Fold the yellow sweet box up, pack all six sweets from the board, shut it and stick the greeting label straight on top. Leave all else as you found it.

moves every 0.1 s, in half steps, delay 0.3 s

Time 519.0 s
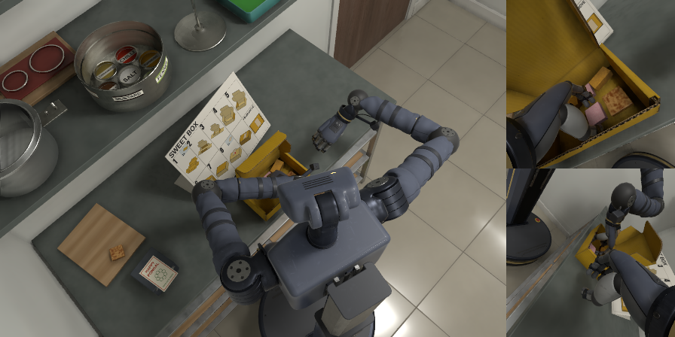C563 R541871455476597509434491425027t515526624i521568625m504568625r487568621l473570609e627819424 L497891423500600501569501428047t516486625i524424625m507425625r490458558l478458552e439819387

hold
Lm500497501
hold
L500498502
L500488502
L498470500m500500501
L498450498t500499500i500499500m500501500r500500502l500501502
L496436489t499498499r500500504l500502503
L495428476502500502500m500501499r500501503l500501502
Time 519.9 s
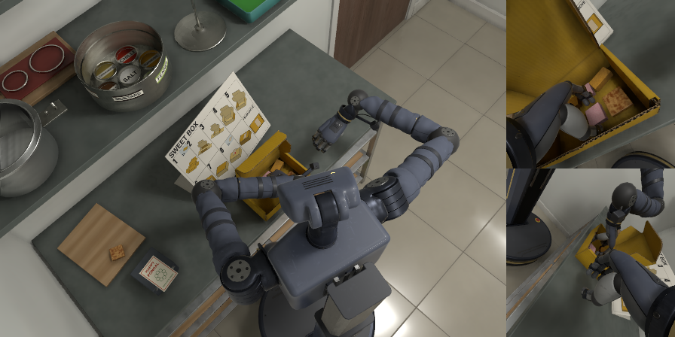C563 R541871455476597509434491425027t515526624i521568625m504568625r487568621l473570609e627819424 L497889423500600500569500428049t516486625i524424625m507421626r490458558l478458552e439818387

L485434454r500500502l501502503e478466497
L477452428502498502500r500500502l501501503e473460494
L464472410r500500502l501501503e464462488
L453488402496498499500r500500502
L439498403495498497500r500500502l500500502e439496460
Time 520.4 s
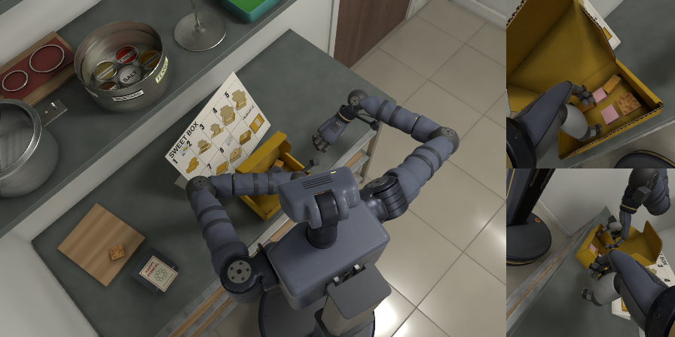C563 R541871455476597509434491425027t515526624i521568625m504568625r487568621l473570609e627818424 L494872416499600501569502428046t515484624i524423625m507423625r490459561l478461556e433809386

L427500413r500500502e426504443
R498500500 L412498434
L401496465498502500500r500501501
L393494492500504502500
L388492507500506502500r500501501e411448379
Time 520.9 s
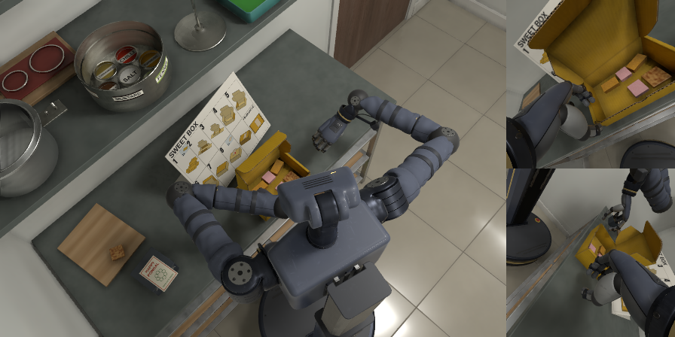C563 R541870455476597509434491425027t515526624i521568625m504568625r487568621l473570609e627818424 L479869392500600500570500429046t515484624i524423625m507423625r490459565l478461559e415807374

L387492511500506500500
L387490511500506500500e439456362
L387494504500500500500
L388498497500486500500
L389500493500474500500e484492404
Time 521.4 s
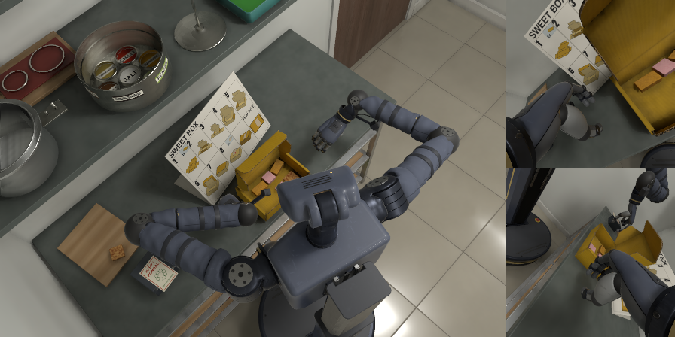C563 R541871455476597509434491425027t515526624i521568625m504568625r487568621l473570609e627818424 L447867392500600500567500425046t515484624i524423625m507423625r490460566l478461559e393795341

L387500492500470500500
L387502492500470502500
L388502490500470502500
Re502500500 L388500488502472500500e503496447
L388500490502472500500
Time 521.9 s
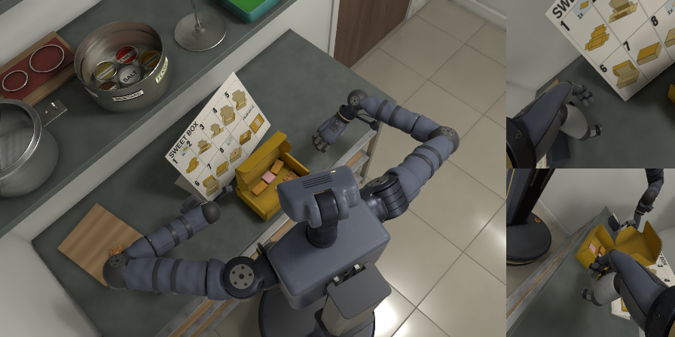C563 R541871455476597509434491425027t515526624i521568625m504568625r487568621l473570609e627818424 L419867391501600500579499438046t515484624i524423625m507423625r490460566l478461559e389792316

L393502485500468502500
L405508478500466502500
L413512467500464500500
L420514461500464500500
L424516455500462502500
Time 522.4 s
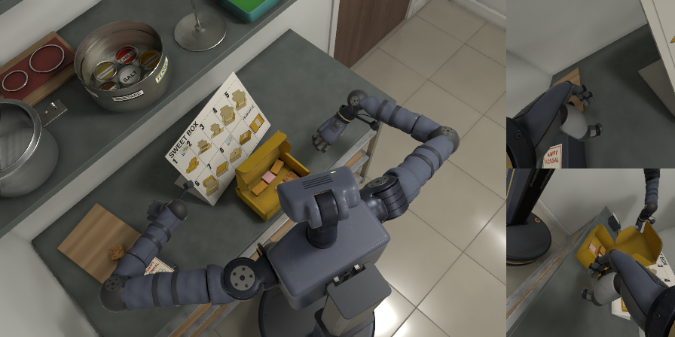C563 R541871455476597509434491425027t515526624i521568625m504568625r487568621l473570609e627818424 L387868387500600500594500466046t515484624i524423625m507423625r490460566l478461559e389793305

Re500502500 L426516456500462502500e502500490
L428516456500462500500
L427516458500462500500
L428518456500460502500
L428516456500460502500
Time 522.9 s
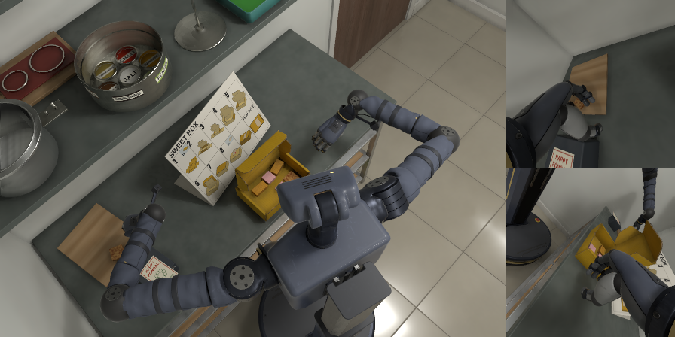C563 R541871455476597509434491425027t515526624i521568625m504568625r487568621l473570609e627818424 L366873376501600500600499500046t515484624i524423625m507423625r490460566l478461559e390794300

L437512462500466500500
L449508471500474500500
L469506483500484502500
L487502493
hold
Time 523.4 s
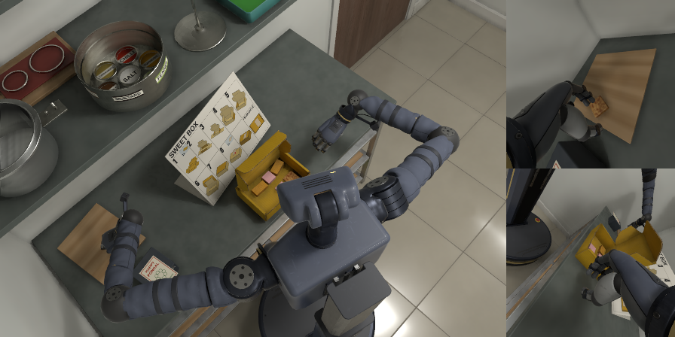C563 R541871455477597509434491425027t515526624i521568625m504568625r487568621l473570609e627818424 L349876365501600500595499532046t515484624i524423625m507423625r490460566l478461559e390796301

hold
hold
hold
L498506500500498500500t500504500i500495500m500495500
L495512497t500508500i500491500m500492500e498498508
L491520496500498500500
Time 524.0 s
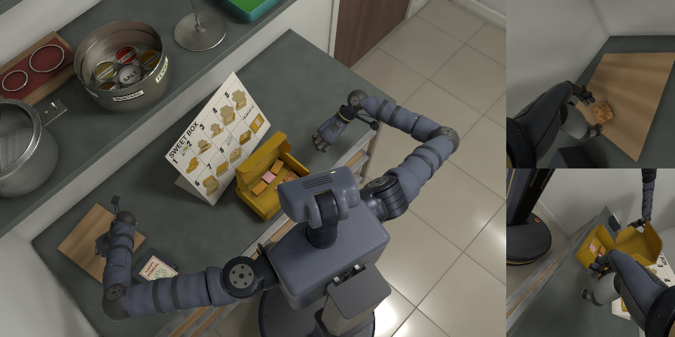C563 R541871455477597509434491425027t515526624i521568625m504568625r487568621l473570609e627818424 L347877365500600500594500535046t515484624i524423625m507423625r490460566l478461559e390796301

R500500500 L488526497500496500500
L490530498
L490528498500496500500
L492526498
L496522499
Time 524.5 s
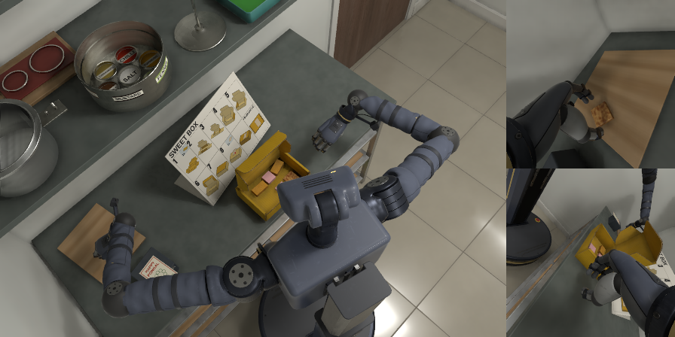C563 R541871455477597509434491425027t515526624i521568625m504568625r487568621l473570609e627818424 L344883364500600500593500537062t515492624i524415625m507415625r490460566l478461559e389797305

L500522500
L502520500
L502516502
L500512500
hold
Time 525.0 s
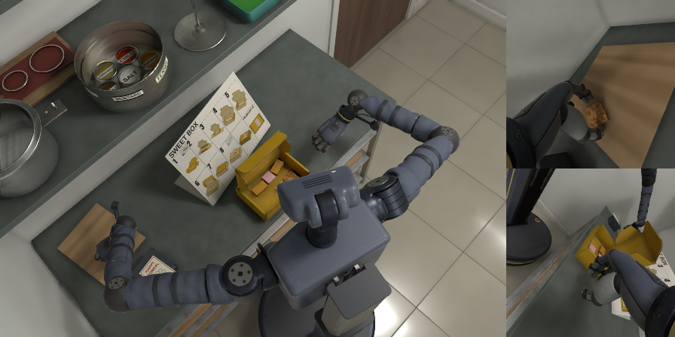C563 R541871455476597509434491425027t515526624i521568625m504568625r487568621l473570609e627818424 L344889364500600500592500538062t515492624i524415625m507415625r490460566l478461559e389799308

L500502498
hold
Lm499499500
Lt500494500i500505500m499504500
Li500506500
Lt500494500m500505500
Lt500495500i500505500m500505500
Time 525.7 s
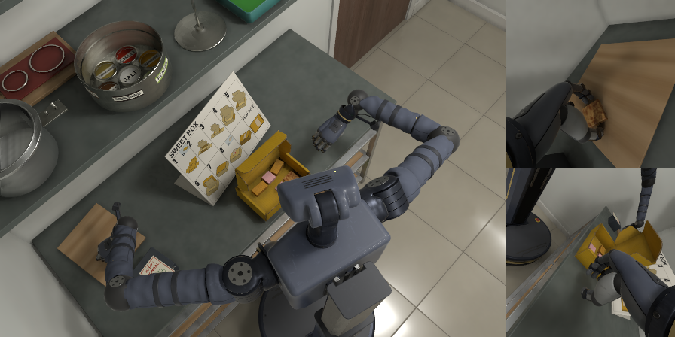C563 R541871455476597509434491425027t515526624i521568625m504568625r487568621l473570609e627818424 L344890364500600500592500538061t515491624i524416625m506415625r490460566l478461559e389799308

Li500505500
Lt500496500i500505500m500504500
Lt500495500i500505500m500504500
Li500505500m500504500
Lt499500500i499499500m500504500
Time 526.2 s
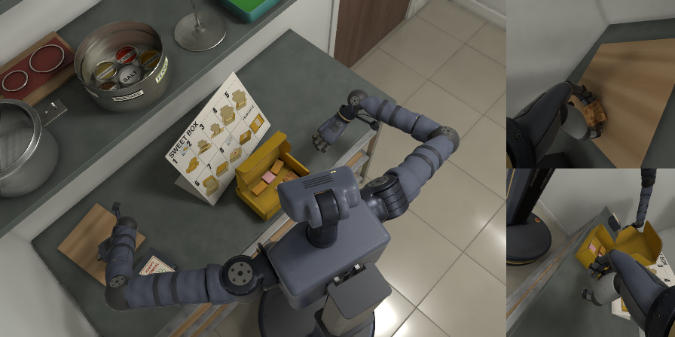C563 R541871455476597509434491425027t515526624i521568625m504568625r487568621l473570609e627818424 L344890364500600500592500538048t515486624i524424625m506422625r490460566l478461559e389799308

L498500500t500498500i499501500m500499500
R500500500 Lt500493500i499503500m500501500r500500499l501500499
L500498500t500491499r500500497l501500497
Li500504499m500504499
Li500506499m500505499r500500497l501500497
L500494500r500500497l501500497
L500490500t501492499
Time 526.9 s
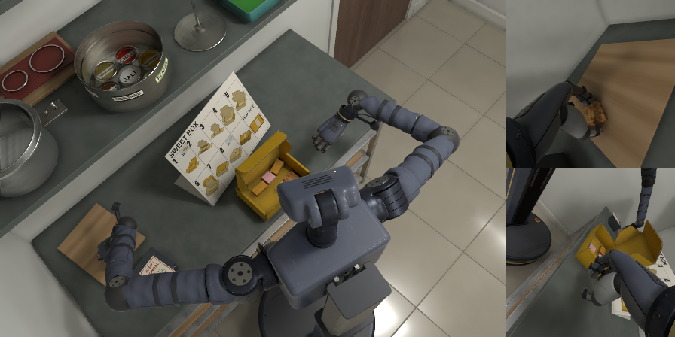C563 R541871455476597509434491425027t515526624i521568625m504568625r487568621l473570609e627818424 L344890364500600500592500538045t515484624i524425626m506424625r490460564l479461557e389799308

L500484500i499504499m500503499r500500497l500499498
L500480500e499488496
L500476500
L500474500r500499498l500499499
L500482500
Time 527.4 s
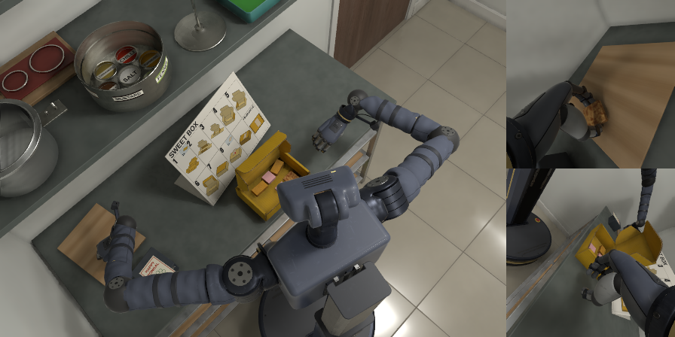C563 R541871455477597509434491425027t515526624i521568625m504568625r487568621l473570609e627818424 L344887364500600500592500538044t515485624i524426625m506426625r490460560l479460554e389798307

hold
hold
Lr500498499
L504498499
L516486499500504500500
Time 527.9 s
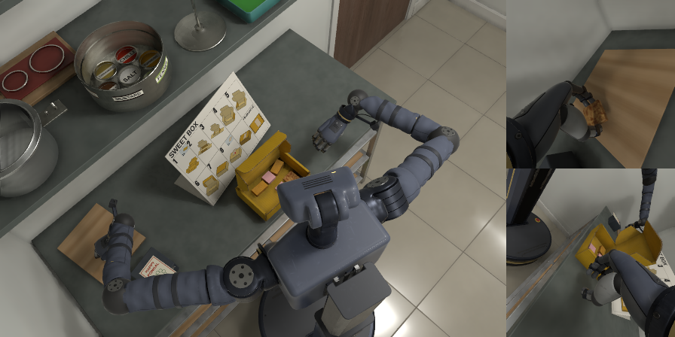C563 R541871455477597509434491425027t515526624i521568625m504568625r487568621l473570609e627818424 L344883364500600500592500538044t515485624i524426625m506425625r490459558l479459553e389797306

L534470503500510500500
L556454508500516500500
L571444511500522500500
L572458526500530500500
L569478541500536500500
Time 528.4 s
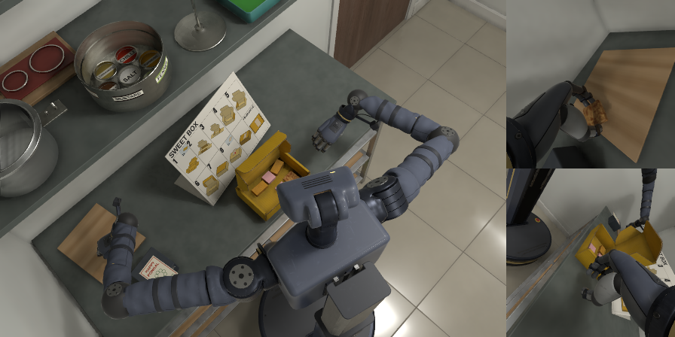C563 R541871455477597509434491425027t515526624i521568625m504568625r487568621l473570609e627818424 L351878365500600500595500532044t515485624i523426625m506425625r490458557l479459553e390795301

L565490551500538498500e499492512
L565492551498538498500
L565492549500538500500
L566492545500540500500
L566490545500540498500
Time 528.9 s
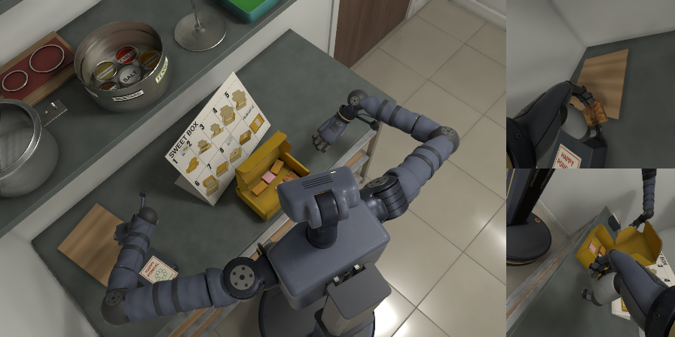C563 R541871455477597509434491425027t515526624i521568625m504568625r487568621l473570609e627818424 L369871375500600500600500500044t515485624i523426625m506425625r490458557l479459553e390794299

L566490547500538498500e497490524
L575492541500536500500
L587494531500534500500
L600496519500532500500
L610498511500530498500e497496532
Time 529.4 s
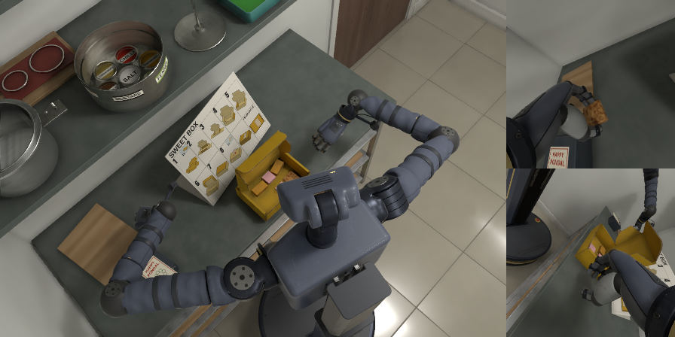C563 R541871455477597509434491425027t515526624i521568625m504568625r487568621l473570609e627817424 L388868387500600500594500465044t515485624i523426625m506425625r490458557l479459553e389792305

L614498510500530498500
L614498510500530500500
L616498511500530500500e501496572
L616498511500528498500
L615498508500526498500
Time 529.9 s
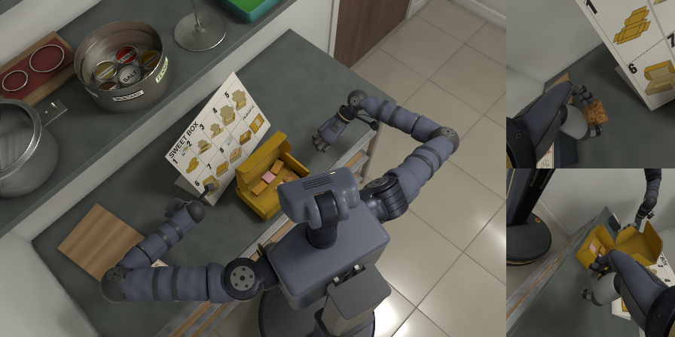C563 R541871455476597509434491425027t515526624i521568625m504568625r487568621l473570609e627818424 L417868390500600500580500440044t515485624i523426625m506425625r490458557l479459553e389793316

L612502501500520500500e521512603
L611504497
L614506494498500500500e549530633
L614508492498494498500
R500500500 L612508491500492500500e586546633
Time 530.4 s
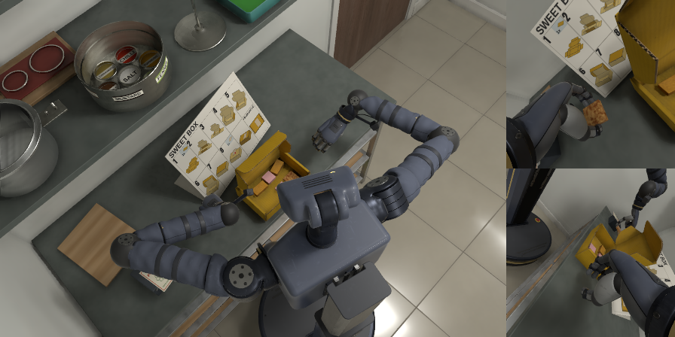C563 R541871455477597509434491425027t515526624i521568625m504568625r487568621l473570609e627818424 L448868391499600500567501426044t515485624i523426625m506425625r490458557l479459553e394795343

L608508503500494500500e597532623
L600504519500496500500
L588502545
L574504567502500500500e574508557
L546506581502504502500
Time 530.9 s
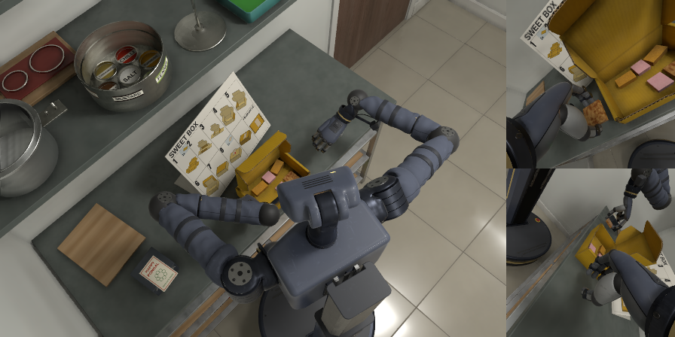C563 R541871455477597509434491425027t515526624i521568625m504568625r487568621l473570609e627818424 L477870392500600500571500429044t515485624i523426625m506425625r490458557l479459553e417805376

L519512582
L496528565500502498500
L485544542499502496500
L483554521
L490554508e499522494
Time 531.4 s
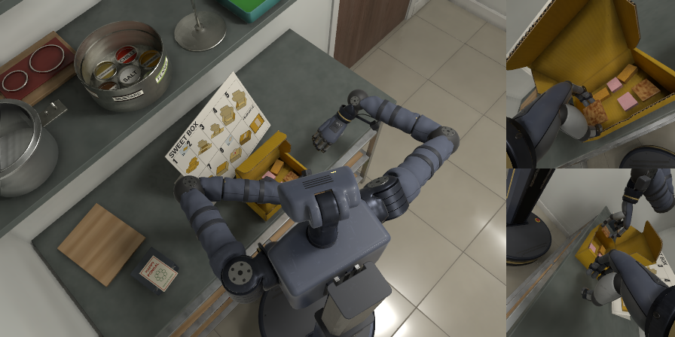C563 R541871455476597509434491425027t515526624i521568625m504568625r487568621l473570609e627818424 L488873411499600500570501428044t515485624i523426625m506425625r490458557l479459553e429807384

L495550503
L498544502
L498534500
L500522498
L500514498
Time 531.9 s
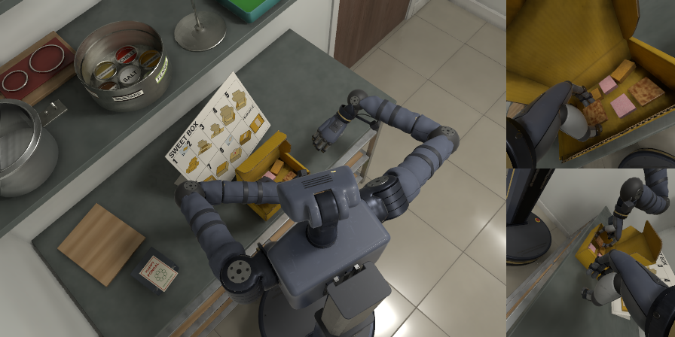C563 R541871455476597509434491425027t515526624i521568625m504568625r487568621l473570609e627818424 L486887414500600500569500428044t515485624i523426625m506425625r490458557l479459553e428813382

L498512500
hold
hold
hold
Lt499491499i501503500m500500501
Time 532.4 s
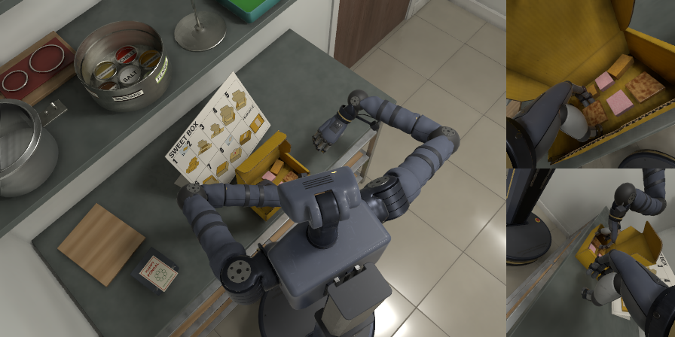C563 R541871455476597509434491425027t515526624i521568625m504568625r487568621l473570609e627818424 L486890414499600501569501428044t516486624i523427625m506427624r490458557l479459553e429815382

Lt499493500i501502500
Lt500498500i500501500m499500500
Lt501501500i499499500m500499500
Lt501502500i499498500m500497500
Lt500502500i500496500m500495500
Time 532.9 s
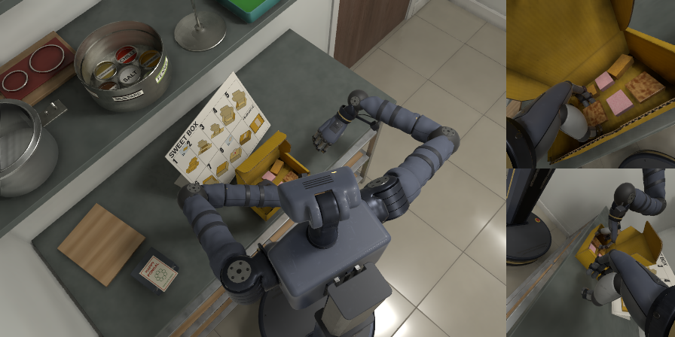C563 R541871455476597509434491425027t515526624i521568625m504568625r487568621l473570609e627818424 L486890414499600501569501428045t515487624i524427625m506427624r490458557l479459553e429815382

hold
L496506499t500501500i500498500
Lt500500499m500494502
Lt500499500i500499500m500494502
Lm500493502
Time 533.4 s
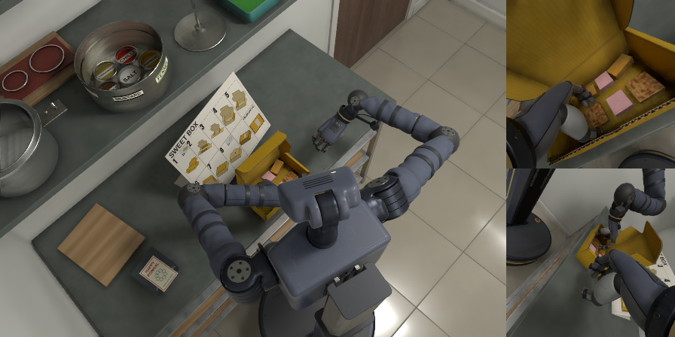C563 R541871455476597509434491425027t515526624i521568625m504568625r487568621l473570609e627818424 L486890414499600501569501428050t516490624i523423625m506427623r490458557l479459553e429815382

Lm500492502
hold
Lm500493502
hold
L496498501m501494502
L498488502m501494501
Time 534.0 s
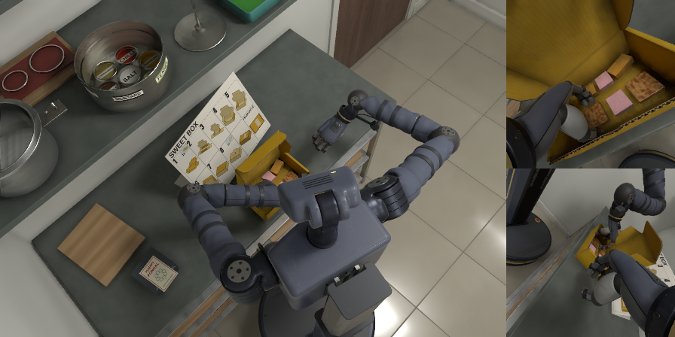C563 R541871455476597509434491425027t515526624i521568625m504568625r487568621l473570609e627818424 L486890414499600501569501428051t516489624i524423625m506423624r490458557l479459553e429815382

L502474502m500498500e497480505
L504462501i500498500m500502499r500500502l500500502
L504450501t499499500i500497500l500501504
L504442501m500501500r500503504
R500500500 L507442495r500502504l500500503
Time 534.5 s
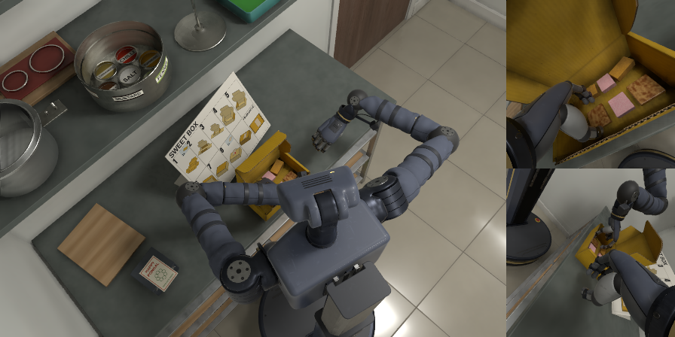C563 R541871455477597509434491425027t515526624i521568625m504568625r487568621l473570609e627818424 L486885414500600500569500428053t516489624i524422625m506418625r490458558l479459553e428812383

L513448488i500499500r500501502l500500502e507472508
L515458487r500500502l500500502
L512470490r500500502
L508486493
L502496498r500500502l501500501
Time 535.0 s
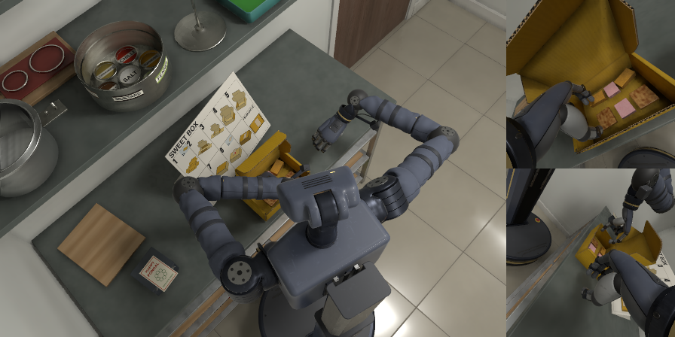C563 R541870455476597509434491425027t515526624i521568625m504568625r487568621l473570609e627818424 L489871412500600500569500428054t515488624i524420625m506419625r490460563l478460558e429805384

L500500500r500500502
Ll500501501
hold
hold
B496500499
B485500499
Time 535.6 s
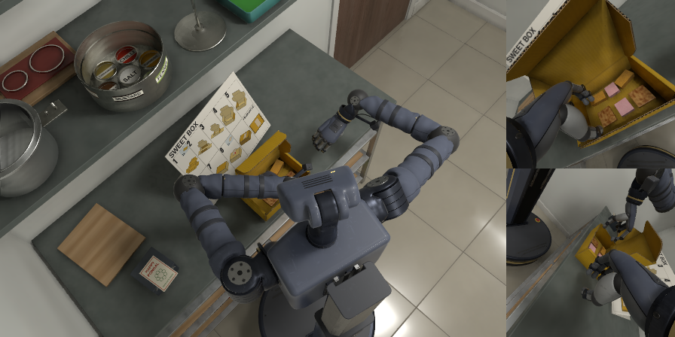C563 R541871455476597509434491425027t515526624i521568625m504568625r487568621l473570609e627818424 L490869412500600500569500428054t515488624i524419625m506419625r490460566l478461560e429804385

B470500500
B456500501
B447500500
B444500500
B446500500
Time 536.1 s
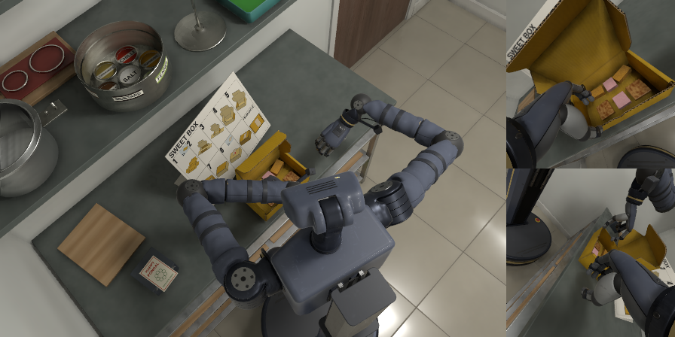C563 R546871446477597509434491425027t515526624i521568625m504568625r487568621l473570609e632818414 L495869402500600499569499428054t515488624i524419625m506419625r490460566l478461560e435804375

B454500500
R497502503 L497502503 B466500500
B482500500
hold
hold
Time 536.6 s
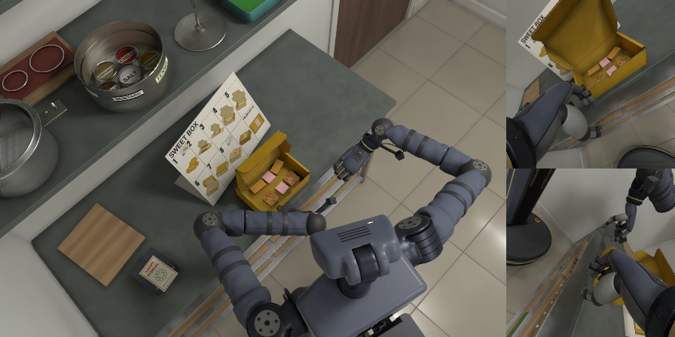C563 R559870422476597510434491425027t515526624i521568625m504568625r487568621l473570609e645818391 L508869378500600500569500428054t515488624i524419625m506419625r490460566l478461560e447804352

hold
hold
hold
hold
hold
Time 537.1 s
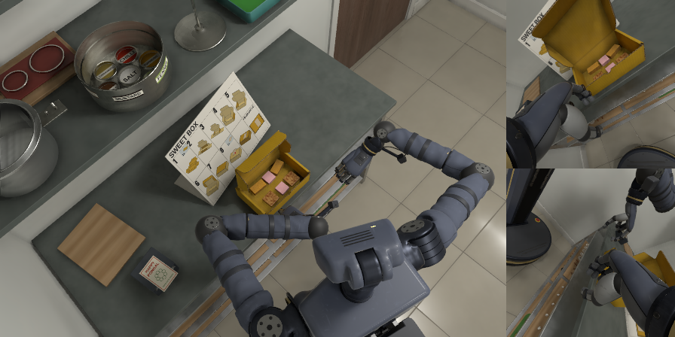C563 R559871422477597509434491425027t515526624i521568625m504568625r487568621l473570609e645818390 L508869378500600500569500428054t515488624i524419625m506419625r490460566l478461560e447804351

R498500502t500498500i500502500m500502500r500502500l500502500 L496500501t500499500i500501500
R497490497499504506500t500492500i500508500m500508500r500509500l500509500 L486498499500504500500t500496500i500502500m500502500
R493478492497508512500r500508500l500508500 L470494496500510498500t501483498i499508500m500508499r500500498l501499498
R490468488496512520500 L451492492500516498500t500495500i500502500m500502500r499500500l501500500
R485462485493516525500 L435490490499520496500t501483497i500509499m500509498r500500498l500500499
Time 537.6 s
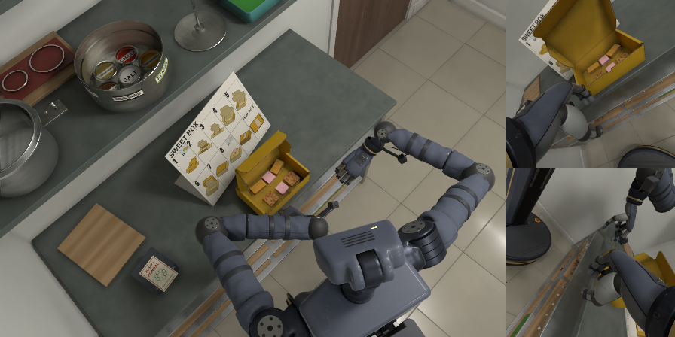C563 R559870421475596509433490426033t515523624i521571625m504571625r487571622l473573609e646817390 L507869378500600500568500427052t515487624i524420625m506420625r490460566l478461560e446804350

R483458486492518527500 L428490491499522496500t499506501i501499500m500499501r500500501l500500501e417466429
R483456486492516527500 L428488491501522496500m500498501
R485456485494516527500 L429488489501522496500
R483458484494518529500 L429488489499522496500
R481458484492518529500 L428488491498522498500i500499500e444472406
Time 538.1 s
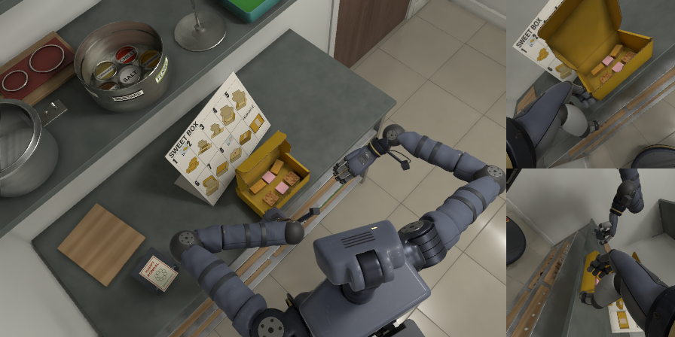C563 R554859418456589509428471437043t515518624i521576625m504576625r487577621l473578609e652811384 L490866376503600499554498416039t515479624i524425625m507425625r490460565l479461559e427797335

R483458486492516527500 L432490494500520498500
R486466489495512522500 L449492497501516496500
R490476492497510516500 L467494501498512498500
R489484494495508513500 L474498505498512498500
R489484494496508511500e504502491 L476498505500510498500
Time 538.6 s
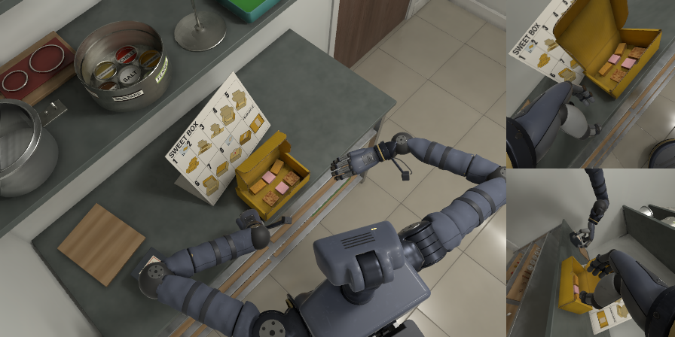C563 R549848414438577512429450450043t515518624i521576625m504576625r487577621l473579609e657803380 L473864374506600498537496407045t515483625i524423625m506423625r490460566l479461560e413792311

R486480491497508514500 L474498509500512498500e492490472
R483476484496510518500 L472498515500516498500
R483472486496512520500 L471498522500518498500
R479472485493516523500e508568465 L470504524499522496500
R472462486495518525500e502580462 L467498530499524496500
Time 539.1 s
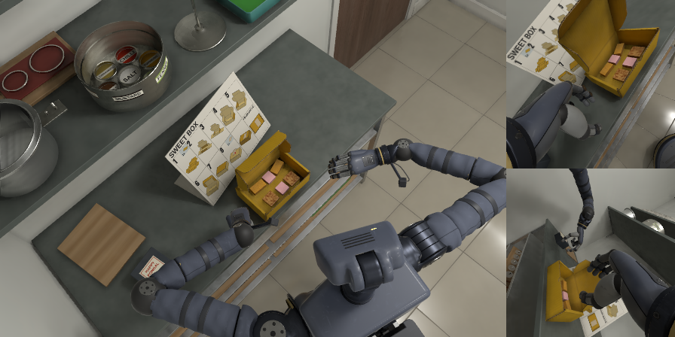C563 R545842412429569515433440457043t515518624i521576625m504576625r487577621l473579609e659804377 L466863377507600497526495403045t515483625i524423625m507423625r490460566l479461560e410789303

R471462484494518527500 L463498531499526496500
R469460481492516527500e488586461 L461498530501526496500
R470460479492516529500 L461500530501526494500
R469462481494518529500e472588459 L463502531501526496500
R469462481494518527500 L463500531501526496500
